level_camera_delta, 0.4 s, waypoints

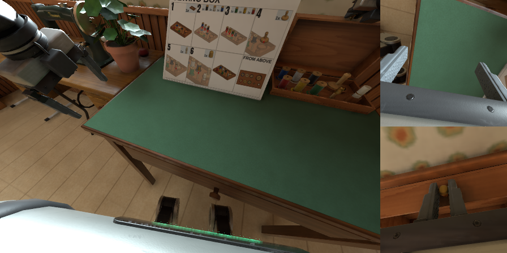R 538 97 545, 32 44 84, 94 0 -35, 16. L -256 201 261, 8 97 25, 30 -26 92, 108. Base. Head 8 52. Camera 1103, 0 79 62, 100 0 0

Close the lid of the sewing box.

R488500468500500500497 L500500500 B500500500 E499500
